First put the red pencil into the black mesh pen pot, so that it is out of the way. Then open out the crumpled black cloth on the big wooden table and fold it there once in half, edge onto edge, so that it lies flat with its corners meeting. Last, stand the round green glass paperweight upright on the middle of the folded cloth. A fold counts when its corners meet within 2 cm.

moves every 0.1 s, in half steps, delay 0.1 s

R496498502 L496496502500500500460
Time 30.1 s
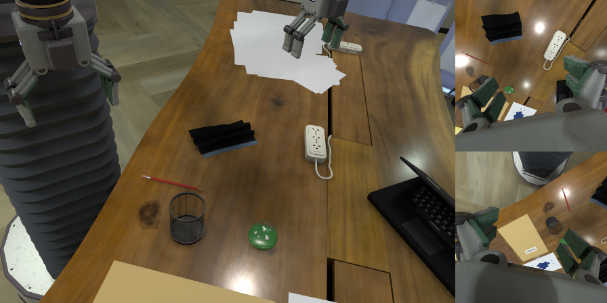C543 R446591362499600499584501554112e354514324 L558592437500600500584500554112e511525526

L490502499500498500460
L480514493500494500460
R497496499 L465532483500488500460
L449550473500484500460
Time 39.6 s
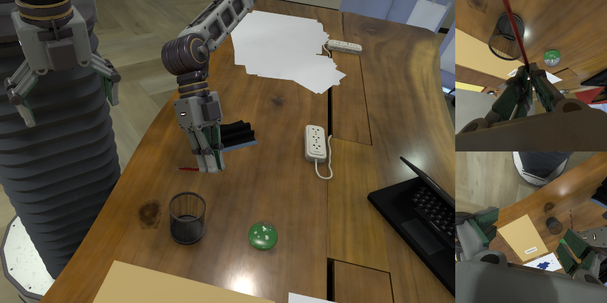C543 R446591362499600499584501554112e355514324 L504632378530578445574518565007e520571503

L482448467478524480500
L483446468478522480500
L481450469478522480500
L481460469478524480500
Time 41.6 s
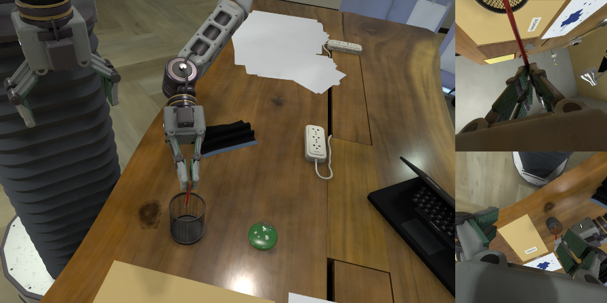C543 R446591362499600499584501554112e355514324 L494628361517535408598500518007e517578505

L495572512
L495562512e483530498
L496546509
L497526506500500500525
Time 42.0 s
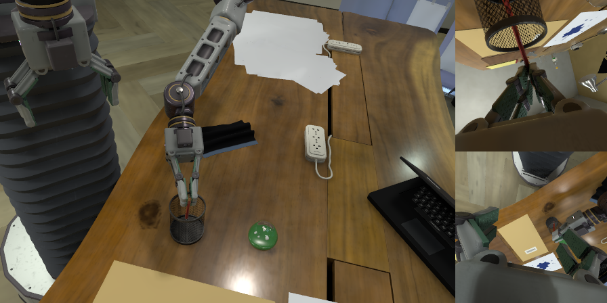C543 R446590362499600499584501554112e355514324 L493643363517534407598500518007e512586505

L497510504
hold
hold
hold
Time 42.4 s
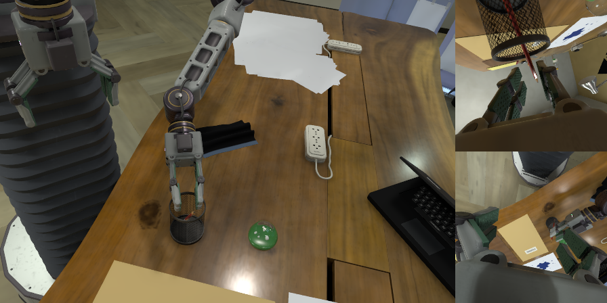C543 R446591362499600499584501554112e355514324 L493646364517534407598500518032e511587506

hold
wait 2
R500504504502506499500 L495486512
R502510508502512499460 L492474527
R506520515504522498460 L491464546505500502500
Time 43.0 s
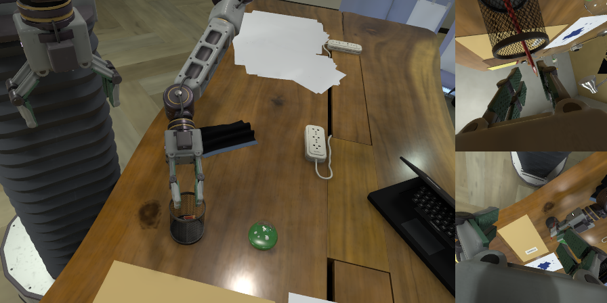C543 R447592363499600500586500552112e355514324 L493644365517534408598500518032e511586506

R512530521506530499460 L489456554511500503500
R513532523508532498460 L492466543518502504500
R511532519507530496460 L496484525525502504500
R510528518505528497476 L500494521527506503500
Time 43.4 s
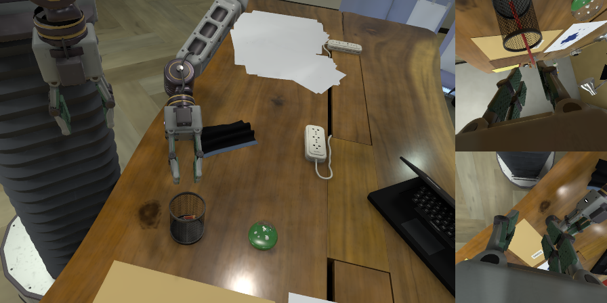C543 R450598367501600504595498532052e358517324 L492637375516544412598500517032e516573512

R507526517506526499500 L504502523526512502500
R507524517505524497500 L508508527524514503500
R508520514504520498500 L510510531523516504500
R505516513504518498500 L511510533519518501500
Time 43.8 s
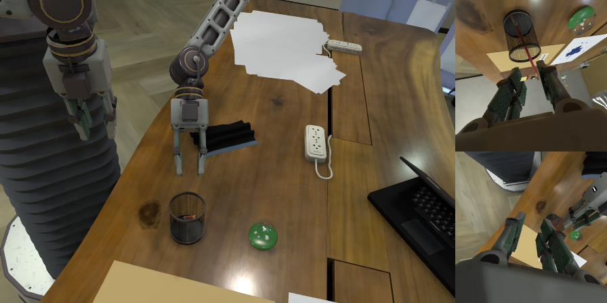C543 R452605370504600508599495512032e361520324 L493639380507561421600500509032e519563512

R505516513504518498500 L511510533519520501500
R504516511504516498500 L510508531518518499500
R506514511504516498500e511504503 L510508531518516499500
R506514511504516498500 L508510532518516499500
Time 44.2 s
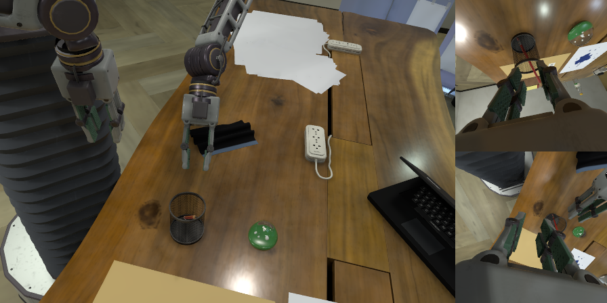C543 R454609373506599510600495499032e363522324 L496641388497571430600499495032e520554514

R504516511504518498500 L509510534517518498500
R505518513504518498500 L513512536519520497500
R507518512504520498500 L514512538521522497500
R508520514505522497500 L514514542523524496500
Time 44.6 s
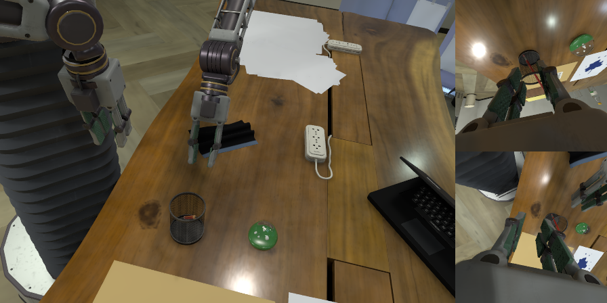C543 R456614376508599512598494483032e366524325 L500645396488582444598500479032e519549516

R509524516506524499500 L514516547524526494500
R509526516506526499500 L515516549525528491500
R510526518505526497500 L518516549526528490500
R508526518505526497500 L520516548525526488500
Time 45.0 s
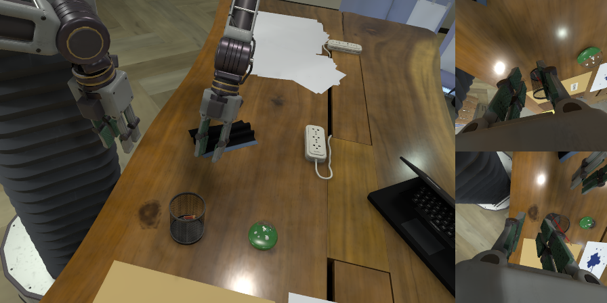C543 R459620379512598514593494464032e369527325 L504649407484592463592500460032e519548516

R510526518505526497500 L520516548525526486500
R509524516505526497500 L520516548525528486500
R509524516505526497500 L520516548524528485500
R510526518505526497500 L521516550523526483500
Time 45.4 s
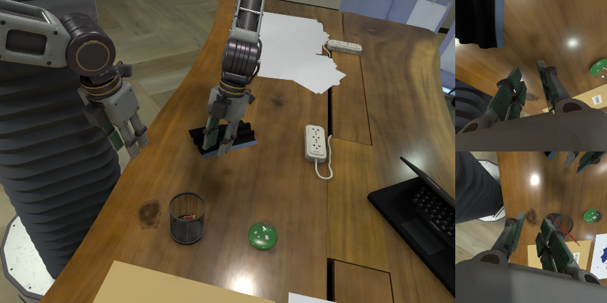C543 R461626383516598515585494448032e371529326 L509653416487597481583500444032e519548516

R510526518505526497500e521510509 L520516553520526482500
R511528519506528499500 L521518555518530483500
R512530521506532499500 L525520557515532485500
R512538521507534496500 L527528561509534491500
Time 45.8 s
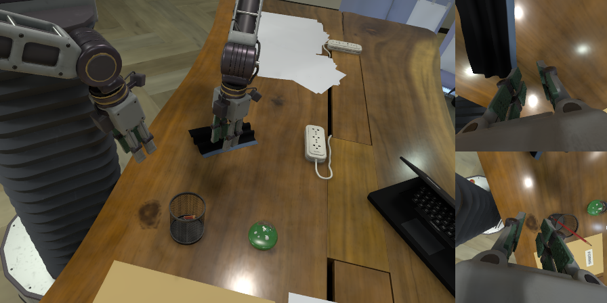C543 R464633387520597516572496430032e376531328 L514657428497600497568500427032e519548516

R514542522507536496500 L526536563504536495500
R513554520505534497500 L523548554501530497500
R510564518505528497500 L515554540500522500500
R505566513504518498500 L508546523500512500500
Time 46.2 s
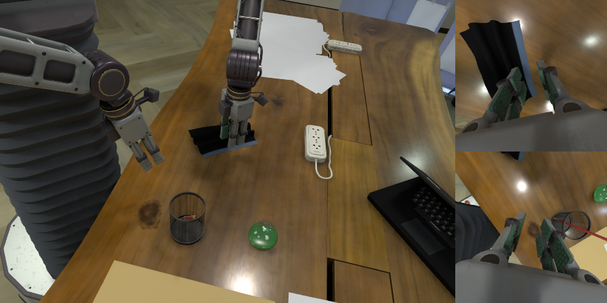C543 R468644391526596514551499414032e381537330 L520667440500600500549500413032e518545518

R500558504502510499500 L502530508
R496542502 L498514501
R497522499e508514507
R496508500e507502505
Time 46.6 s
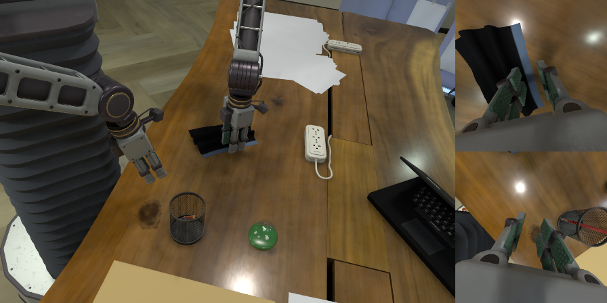C543 R469656393527595514546500411032e385546333 L521674442500600500546500411032e519549517

hold
L496498502
hold
hold
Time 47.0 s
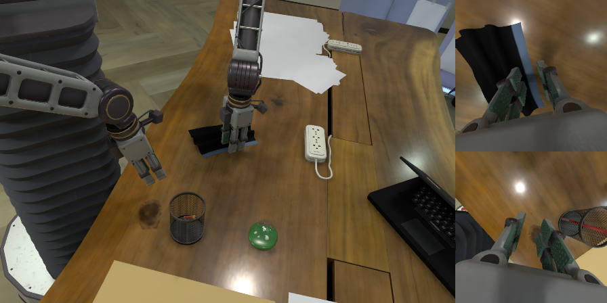C543 R468656392527595514546500411032e385546333 L521674442500600500546500411032e518549517

hold
R496496500
R496494500
hold
hold
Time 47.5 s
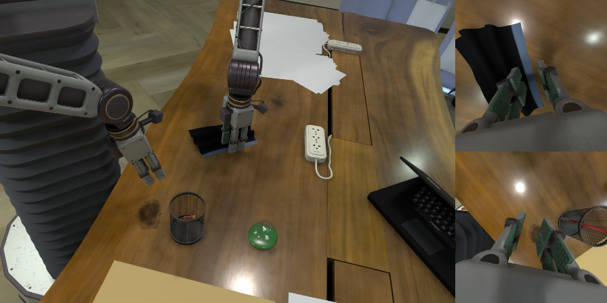C543 R468656392527595514546500411032e385545333 L521674442500600500546500411032e518549517

hold
L498498501
L497502499500502500500
L496504500
L496504500
L498504501
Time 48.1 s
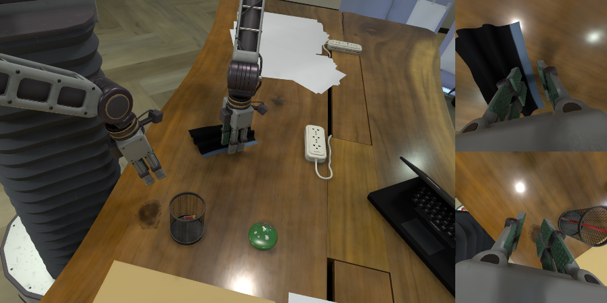C543 R468656392527595514546500411032e385545333 L521675442500600500545500411032e519550517

L498502501
L498500501
L498500501
L496502497
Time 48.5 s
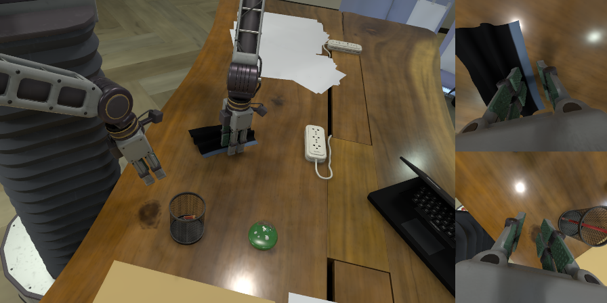C543 R468656392527595514546500411032e385545333 L521676442500600500545500411032e519551516

L493500495
L485500485
L476500470
L467500457
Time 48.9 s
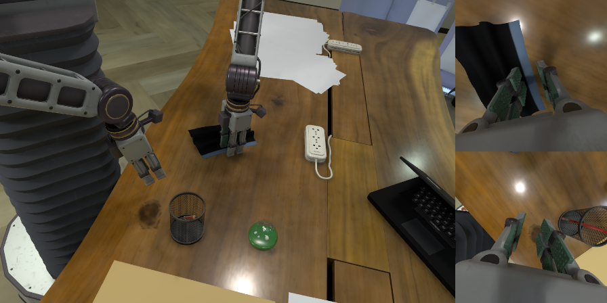C543 R468656392527595514546500411032e385545333 L520677441500600500545500411032e519552516

L461500451
L460500449
L459500447
L461500446
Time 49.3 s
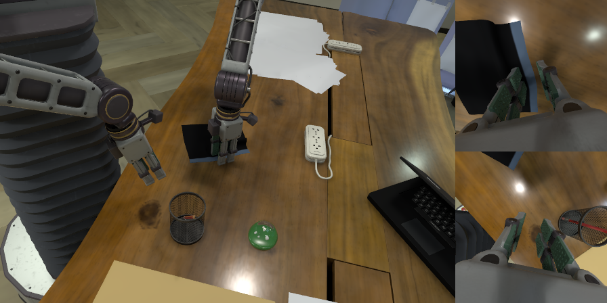C543 R468656392527595514546500411032e385545333 L513677430500600500545500411032e520560511

L466500443
L481500440
L500500438
L509500447
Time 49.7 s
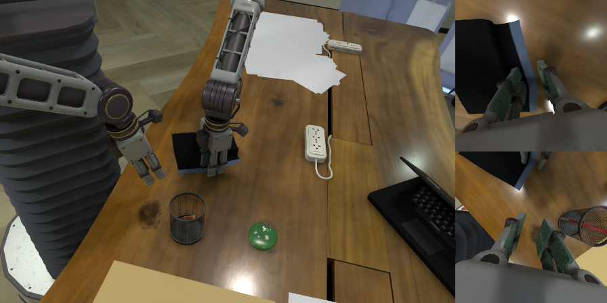C543 R468656392527595514546500411032e385545333 L507677418500600501545501411032e520570505

L512500464
L507500480
hold
hold
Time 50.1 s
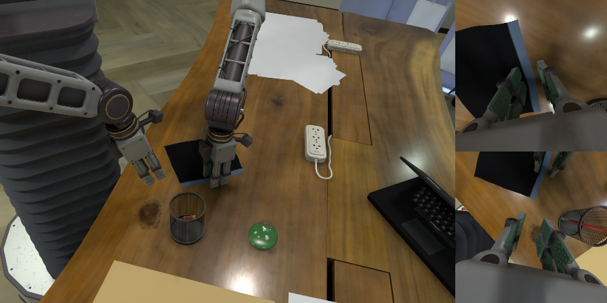C543 R468656392527595514546500411032e385545333 L509677410500600501545501411032e520575499

hold
R506502506 L506484503499502498500
R516506512500502500500 L518470508
R531514519500504500500 L542474518498506501500
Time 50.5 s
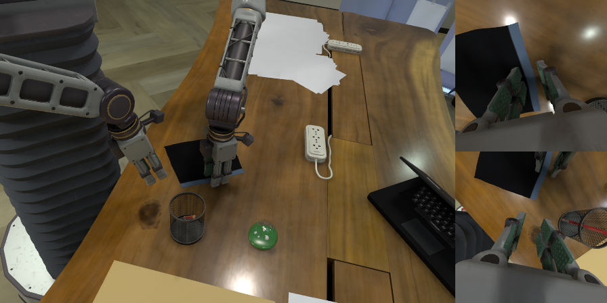C543 R470657393527595514545500411032e387547334 L511674410500600500544500410032e520573501

R544522526500506500500 L559490524498510501500
R554526532500506500500 L559502524499510498500
R557528533499506498500 L545506519499506498500
R553540530499506498500 L522504511500504500500
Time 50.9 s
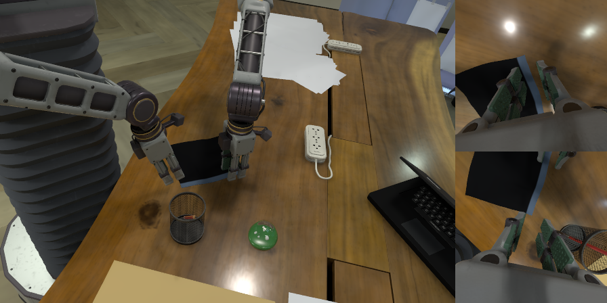C543 R481662399527595513542500409032e394552340 L522674415500600499538499408032e521569504

R548548526501506497500 L505498504
R534538520501506497500
R517520511e512534525
R507508505e502522512
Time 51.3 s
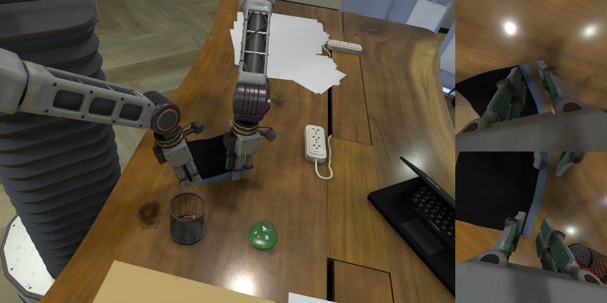C543 R491671404528595512538501407032e401562351 L524674416500600500537500407032e521568504

hold
hold
hold
L498498501
R497502499 L496502502
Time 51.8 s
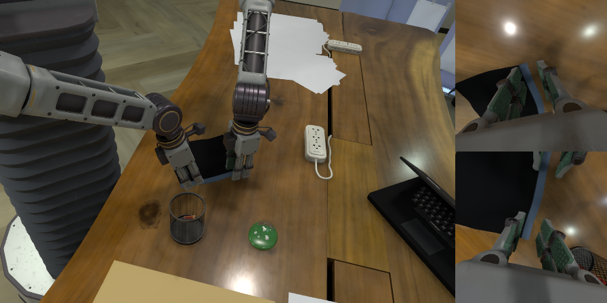C543 R491672405529595512538500407032e401565352 L524674416500600500537500407032e521568504

R497506499 L495506503
R498508501 L493508504500498500500
R500506500498500501500 L493508504
R498504501 L495506503
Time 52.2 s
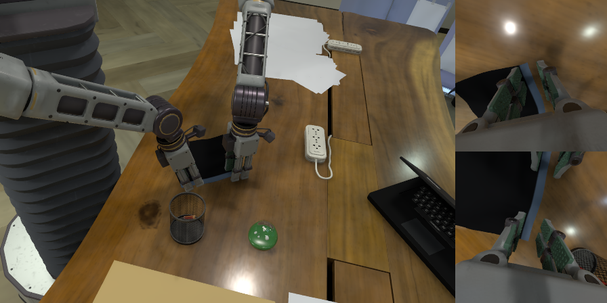C543 R492674405529595512538500407032e401566352 L524676416500600500538500408032e520569504

R498502501 L496504502
hold
R500500500 L496502502
R500502500
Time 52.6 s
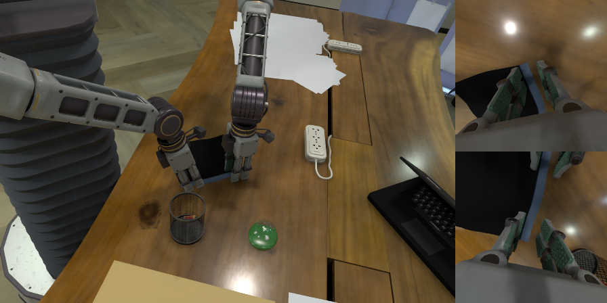C543 R492675405528595511538500407032e402567353 L524676416500600500538500408032e520569504

R498502501
R496502502 L496500502
R496502502500500500468 L496500502500500500468
hold
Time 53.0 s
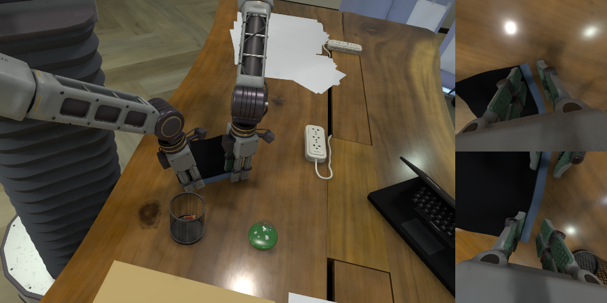C543 R492676405528595511538500407032e402567354 L524676416500600500538500408032e520569504

hold
hold
hold
L498500501
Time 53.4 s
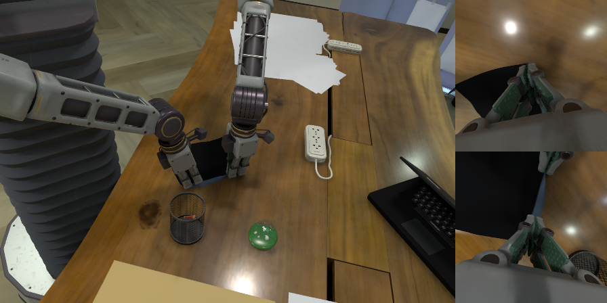C543 R492676405528595512538500407000e402568354 L523677416500600500538500408002e520569504

R498500501
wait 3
L498502501
R498502501
hold
hold
R498498501500500500531
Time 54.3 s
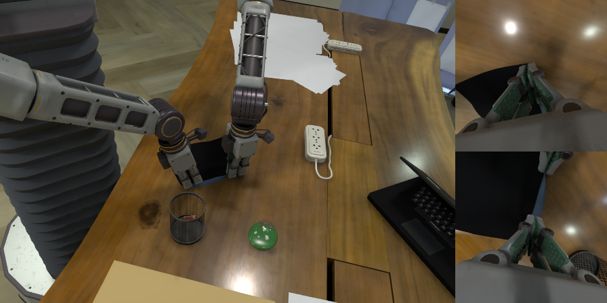C543 R492676405528595511538500407000e402568354 L523677416500600500538500408002e520570504

R497498499499500498500e492514498
R498494501e488520495
R496492502e491516496
R496492502e492514498
